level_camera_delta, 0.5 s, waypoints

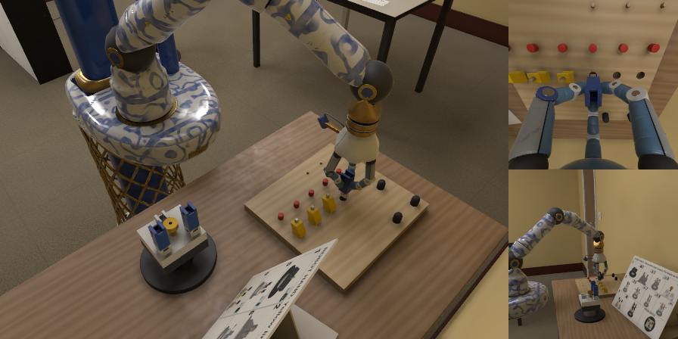R 197 621 579, 0 100 0, 98 0 21, 17, tips 0 -19 145, 15 10 145, -11 6 144. Base. Camera 704, -1 71 71, 100 2 0

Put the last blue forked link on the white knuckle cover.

R501497500500500500485t500515492i484484488m512494493 B500500500
